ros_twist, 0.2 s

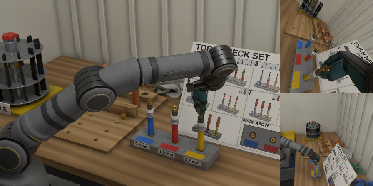R 446 -330 162, 0 0 -100, 73 68 0, 10, tips 12 28 104, 18 52 105, 4 50 105. Base. Camera -610 -789 792, 76 47 -45, 51 -86 -5

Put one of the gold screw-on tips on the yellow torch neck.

twist: {linear: {x: -0.001, y: -0.001, z: -0.015}, angular: {x: 0.00, y: 0.00, z: 0.00}}
gripper: {position: 0.000}
thumb: {thumb_x: 0.000, thumb_y: 0.000, thumb_z: 0.000}
index: {index_x: 0.000, index_y: 0.000, index_z: 0.000}
middle: {middle_x: 0.000, middle_y: 0.000, middle_z: 0.000}
cmd_vel: {linear: {x: 0.000, y: 0.000}, angular: {z: 0.00}}
